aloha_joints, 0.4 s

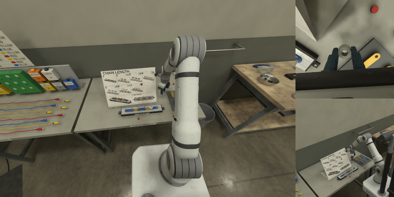R joints 4 38 101 0 40 -53, 608 -42 934, 1 0 -100, 75 -66 1, 27. Torso joints 552. Base. Camera 1 143 1580, 64 -5 -77, -8 -100 0
[0.077, 0.667, 1.765, 0.003, 0.699, -0.933, 0.25, 0.552, 0.000, 0.000, 0.000]

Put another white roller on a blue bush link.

[0.008, 0.499, 2.021, -0.003, 0.615, -0.363, 0.18, 0.552, 0.000, 0.000, 0.000]
